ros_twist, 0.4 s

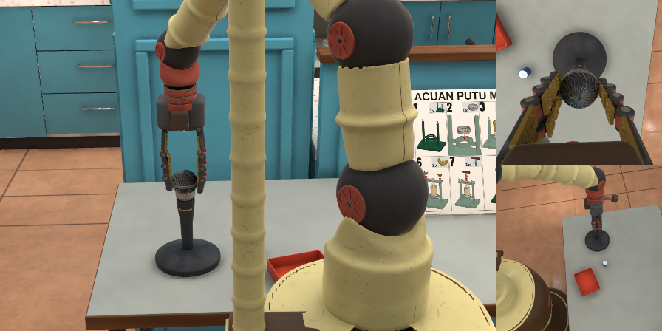R 473 321 191, 1 -1 -100, 0 100 -1, 50. Camera -925 199 855, 91 -1 -41, -1 -100 0

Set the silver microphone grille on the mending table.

twist: {linear: {x: -0.001, y: 0.000, z: 0.004}, angular: {x: 0.00, y: 0.00, z: 0.00}}
gripper: {position: 0.040}
